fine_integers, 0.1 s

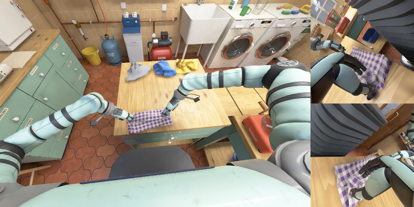R 367 -123 884, 5 4 -100, -54 84 1, 38, tips 12 14 105, 17 65 105, 3 65 105. L 342 128 884, 11 -5 -99, 18 98 -3, 34, tips 13 -16 105, 18 -63 106, 3 -63 106. Base. Head -6 54. Camera 97 -7 1424, 53 -6 -85, -10 -100 1
36687,-12288,88385,-8680,29609,348,3823,1212,1408,10453,1748,6483,10526,343,6499,10525,34237,12765,88433,2732,30157,-543,3394,1281,-1627,10472,1793,-6275,10555,310,-6287,10550,0,0,0,-998,9487

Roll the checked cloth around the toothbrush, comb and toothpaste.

36460,-12447,88047,-11001,28895,294,4096,1312,1219,10453,1746,6502,10526,344,6571,10524,34095,12699,88091,4469,30158,-513,3372,1298,-1645,10471,1791,-6282,10552,312,-6294,10546,0,0,0,-998,9484
